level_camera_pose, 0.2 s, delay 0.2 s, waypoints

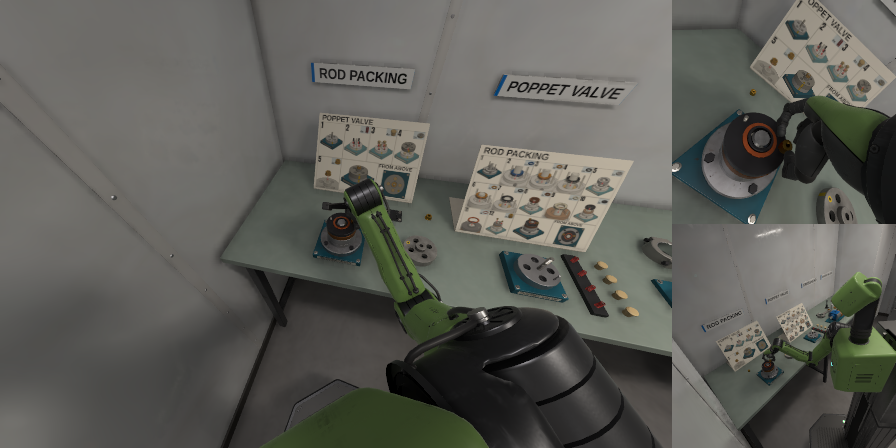R 54 527 475, 0 100 0, 10 0 100, 6, tips 6 32 107, 29 61 109, 7 44 72, -10 41 64. Base. Head -26 49. Camera 638, 0 75 66, 100 0 0
R514632369500600500510500600006t500500500i500500500m500500500r500500500 B500500500 E500500

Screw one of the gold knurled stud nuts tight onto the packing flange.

R514632369500600500510500600000t509510497i494489496m500500499
